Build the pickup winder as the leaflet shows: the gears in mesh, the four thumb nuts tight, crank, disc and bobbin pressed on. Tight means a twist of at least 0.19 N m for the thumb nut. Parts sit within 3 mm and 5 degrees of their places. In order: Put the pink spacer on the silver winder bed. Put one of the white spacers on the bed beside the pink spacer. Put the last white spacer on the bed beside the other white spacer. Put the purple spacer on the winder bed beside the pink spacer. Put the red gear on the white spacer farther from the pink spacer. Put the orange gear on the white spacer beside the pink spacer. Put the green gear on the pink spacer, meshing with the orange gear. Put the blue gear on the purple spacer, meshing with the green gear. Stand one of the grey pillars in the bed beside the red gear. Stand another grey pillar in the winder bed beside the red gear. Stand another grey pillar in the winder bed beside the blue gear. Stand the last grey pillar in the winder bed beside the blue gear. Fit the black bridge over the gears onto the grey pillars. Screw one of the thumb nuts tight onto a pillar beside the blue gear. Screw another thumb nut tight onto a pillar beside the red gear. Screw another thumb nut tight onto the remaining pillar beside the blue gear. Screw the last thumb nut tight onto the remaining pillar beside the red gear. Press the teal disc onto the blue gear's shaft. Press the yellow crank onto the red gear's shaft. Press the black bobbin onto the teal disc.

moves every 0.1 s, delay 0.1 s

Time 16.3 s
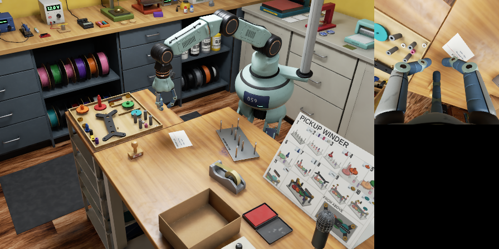C534 R479719612500600500556500417026t500479647i518510646m482511646e547641664

R486500520500504500500 B500500523
R485500520500504500500 B500500523
R485500521500505500500 B500500523
R486500520500505500500 B500500522
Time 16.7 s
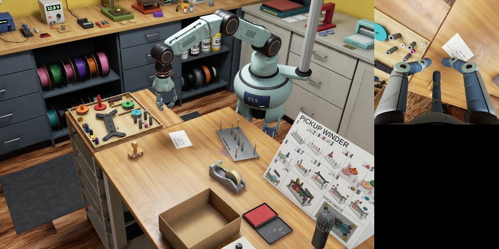C534 R479719612500600500556499417026t500479647i518510646m482511646e547640664

R485500521500504501500 B500500523
R485500521500504501500 B500500523
R485500521500505500500 B500500524
R485500521501505500500 B500500524
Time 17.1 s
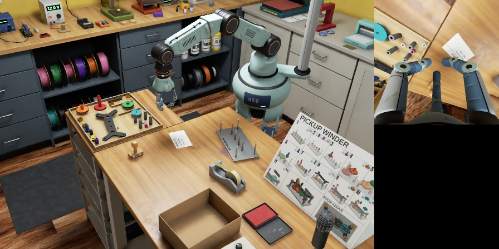C534 R479719612500600499556499417026t500479647i518510646m482511646e548639664

R484500522501505500500 B500500524
R484500522500505500500 B500500525
R484500522500505500500 B500500525
R484500522500505500500 B500500525
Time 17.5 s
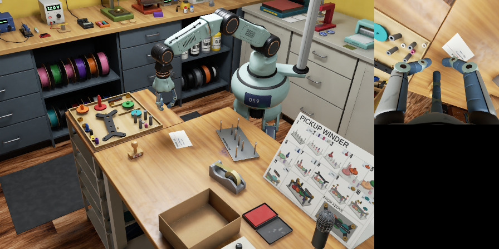C534 R480719612500600500556500417026t500479647i518510646m482511646e547639663

R484500522500505500500 B500500525
R484500522500505500500 B500500525
R485500522500505500500 B500500525
R484500523500505500500 B500500525
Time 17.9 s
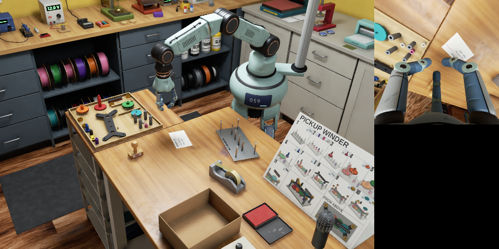C534 R480719612500600499556499417026t500479647i518510646m482511646e548639663

R484500523500505500500 B500500525
R483500523500505500500 B500500525
R483500523501505500500 B500500526
R484500523501505500500 B500500526
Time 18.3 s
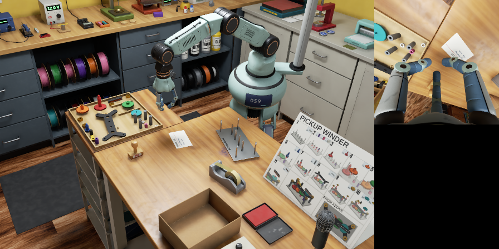C534 R480719612500600499556499417026t500479647i518510646m482511646e547638663

R484500522500505501500 B500500526
R483500523500505501500 B500500526
R483500523500505500500 B500500526
R483500523500505500500 B500500526
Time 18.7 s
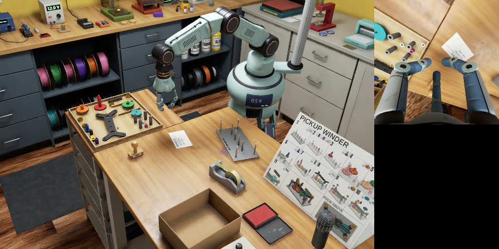C534 R480719611500600500556500417026t500479647i518510646m482511646e548638663

R484500523500505500500 B500500525
R483500523500505500500 B500500526
R483500523500505500500 B500500526
R483500523500505500500 B500500526
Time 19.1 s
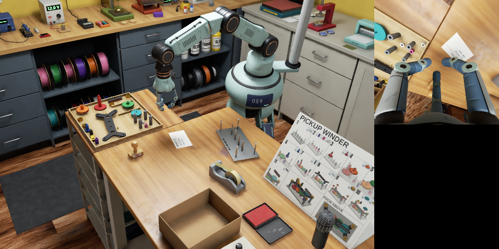C534 R480719611500600499556499417026t500479647i518510646m482511646e548637662

R484500523500505500500 B500500525
R484500522501505500500 B500500525
R483500523501505500500 B500500526
R483500523500505500500 B500500526
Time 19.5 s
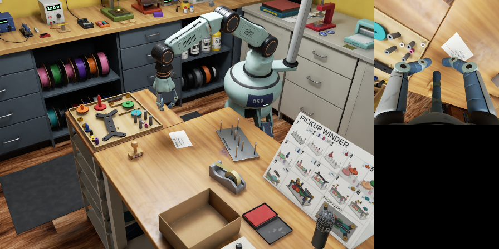C534 R480719611500600500557500418026t500479647i518510646m482511646e548637662

R484500523500505500500 B500500526
R484500523500505500500 B500500526
R484500522500505500500 B500500526
R483500523500505500500 B500500525
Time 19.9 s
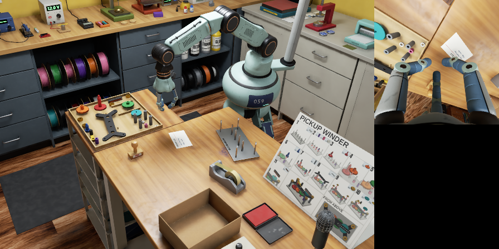C534 R480719611500600499557499418026t500479647i518510646m482511646e548636662

R483500523500505500500 B500500525
R484500522501505500500 B500500525
R484500522501505501500 B500500526
R484500522500505501500 B500500525
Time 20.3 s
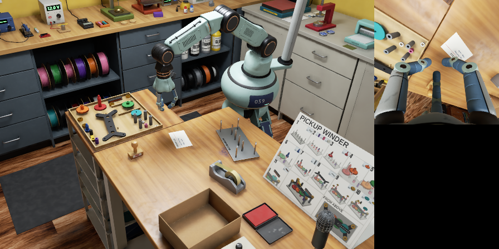C534 R480719611501600500557499418026t500479647i518510646m482511646e547636662

R484500523500505500500 B500500525
R484500522500505500500 B500500524
R484500521500505500500 B500500525
R484500521500505500500 B500500525
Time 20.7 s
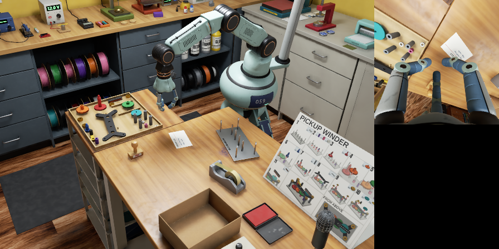C534 R480719611500600499557500418026t500479647i518510646m482511646e548634661

R484500522500505500500 B500500524
R484500522500505500500 B500500524
R485500521500505500500 B500500524
R485500520501504500500 B500500524
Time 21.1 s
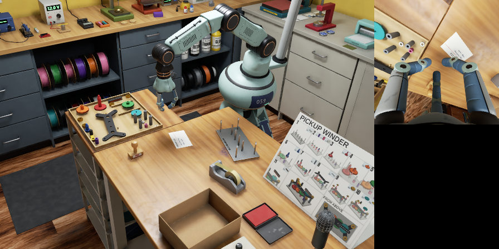C534 R480719611500600499557499418026t500479647i518510646m482511646e548634661

R485500520501504500500 B500500523
R485500520500505500500 B500500523
R485500521500505500500 B500500523
R485500521500504500500 B500500523
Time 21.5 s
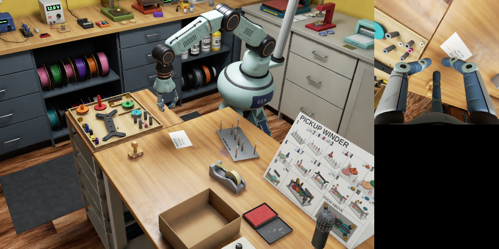C534 R481719610500600500557500418026t500479647i518510646m482511646e548634661

R485500519500504500500 B500500522
R486500519500504500500 B500500522
R486500519500505500500 B500500522
R486500519500504501500 B500500522
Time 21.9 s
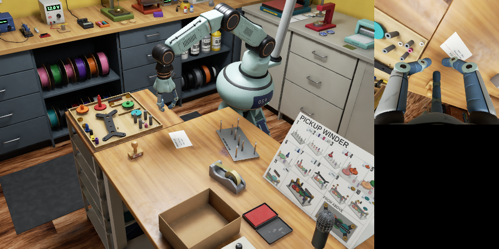C534 R481719610501600499557499418026t500479647i518510646m482511646e548633660

R486500519500504501500 B500500521
R486499519500504500500 B500500521
R486500518501504500500 B500500520
R487500517501504500500 B500500520
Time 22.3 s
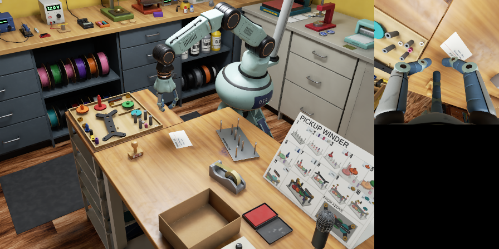C534 R481719610500600499557499418026t500479647i518510646m482511646e548632660

R487500517500504500500 B500500520
R487500518500504500500 B500500520
R487500517500504500500 B500500520
R488500516500504500500 B500500519
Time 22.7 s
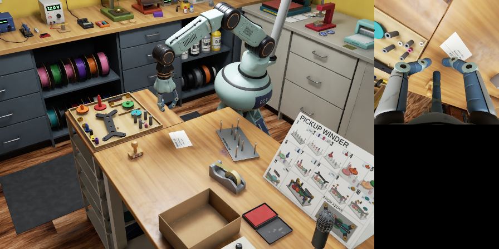C534 R481719610500600500557500418026t500479647i518510646m482511646e548632660

R488500516500504500500 B500500519
R488500516500503500500 B500500518
R488500516500503500500 B500500518
R488500516500504500500 B500500517
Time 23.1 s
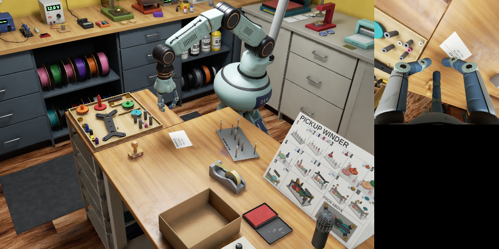C534 R481719610500600499558499418026t500479647i518510646m482511646e548632660

R489500515500504500500 B500500517
R489500515500503500500 B500500517
R490500514501503500500 B500500517
R489500514501503500500 B500500516
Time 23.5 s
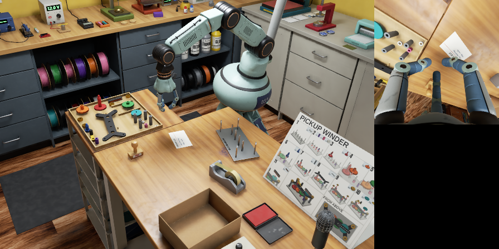C534 R481719610500600499557499418026t500479647i518510646m482511646e548631660

R489500514500503500500 B500500515
R490500513500503500500 B500500515
R491500513500503501500 B500500515
R491500512500503501500 B500500515
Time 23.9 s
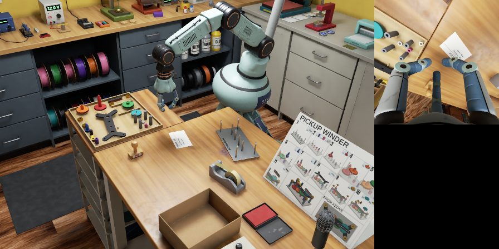C534 R481719610501600500557499418026t500479647i518510646m482511646e547631659

R491500512500503500500 B500500514
R491500512 B500500513
R491500511500502500500 B500500512
R492500511500503500500 B500500513
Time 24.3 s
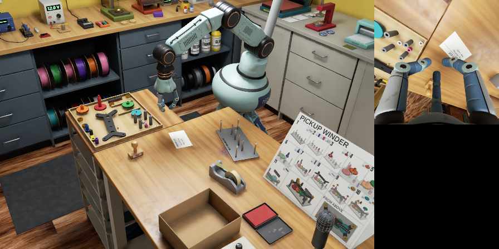C534 R481719610500600500558500418026t500479647i518510646m482511646e548630659

R492500511500503500500 B500500512
R492500510500502500500 B500500512
R493500509500502500500 B500500511
R493500509500502500500 B500500510
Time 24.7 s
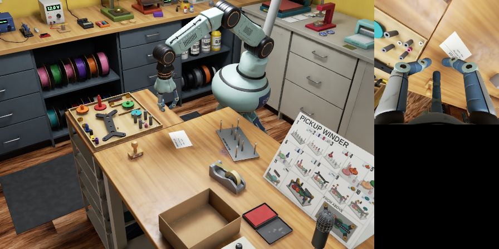C534 R481719609500600499558499418026t500479647i518510646m482511646e548630659

R493500509500502500500 B500500510
R494500508500502500500 B500500510
R494500508501502500500 B500500509
R494500508501502500500 B500500508
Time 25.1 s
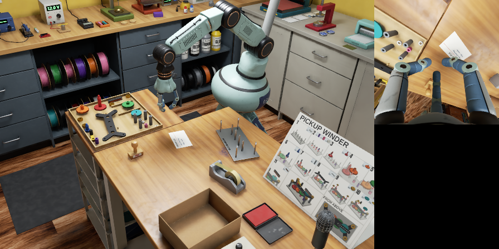C534 R482719609500600499558499418026t500479647i518510646m482511646e548630659

R494500507 B500500508
R495500506500501500500 B500500508
R495500506500501500500 B500500508
R496500506500502500500 B500500507
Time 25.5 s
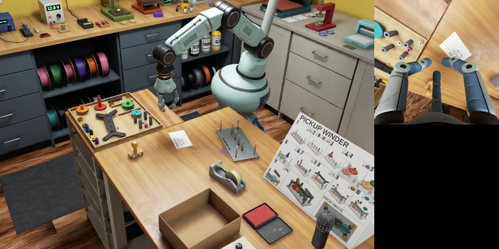C534 R481719609500600500558500418026t500479647i518510646m482511646e547630659

R496500506 B500500506
R496500505 B500500505
R496500504500501500500 B500500505
R497500504 B500500505
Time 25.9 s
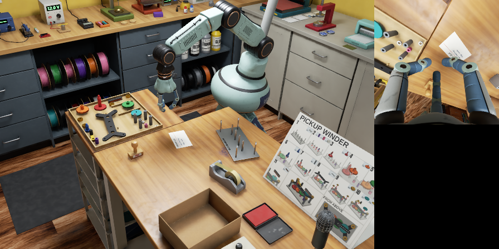C534 R482719609500600500558500419026t500479647i518510646m482511646e547630659

R498500504500501500500 B500500504
R498500503 B500500504
R498500502 B500500503
R498500502 B500500503
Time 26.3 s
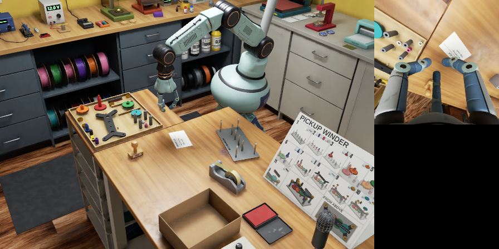C534 R482719609500600500558500418026t500479647i518510646m482511646e548630659

R499500502500501500500
R499500501 B500500502
R499500501
hold
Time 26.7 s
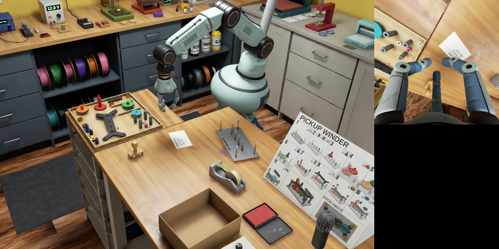C534 R482719609500600500558500418026t500479647i518510646m482511646e548630659

hold
R499501501
R492504504
R482508507
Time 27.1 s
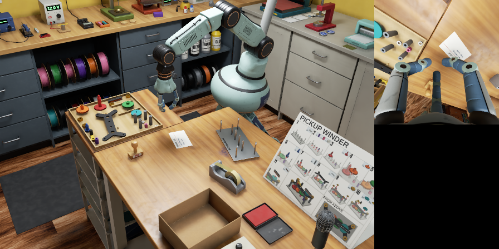C534 R481720609500600500558500418026t500479647i518510646m482511646e547630659

R470513511
R461518514
R457519516
R459519516
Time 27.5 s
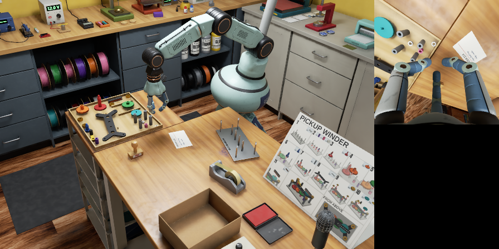C534 R467726614501600500558500418026t500479647i518510646m482511646e539638660

R474518510
R488518504
R496517501
R498516501
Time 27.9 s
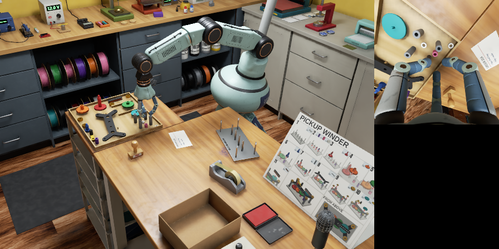C534 R457734618501600500558500418026t500479647i518510646m482511646e530649662

R499511501
hold
hold
R500499500501500500500
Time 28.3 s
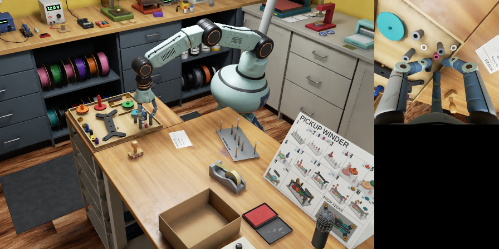C534 R457737618500600500558500418026t500479647i518510646m482511646e529652661

R500500500
hold
R500501500
R500506500
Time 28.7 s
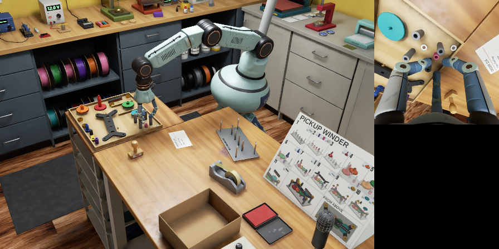C534 R457737618500600501558500418026t500479647i518510646m482511646e529652661

R500512501
R500514501
R499513500
R499511500
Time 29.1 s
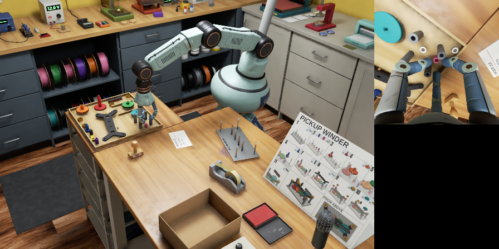C534 R457742619501600501558500418026t500479647i518510646m482511646e528654661

R500511500
R501511500
R501511500
R500509500
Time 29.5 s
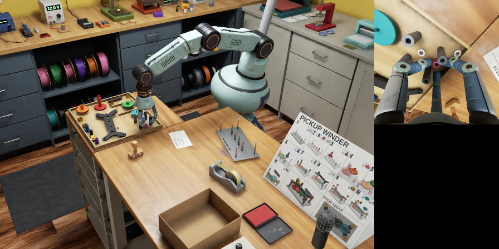C534 R457747619501600501558500418026t500479647i518510646m482511646e527657660

R499506500
R500503500
R500501500
hold
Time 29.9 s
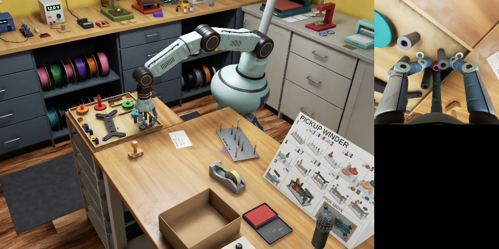C534 R457749619501600501558500418026t500479647i518510646m482511646e527657660

hold
Rt500505500i497498500m503498500
hold
Rt500505500i497498500m503498500
Rt500505500i496498500m504498500
Rt500505500
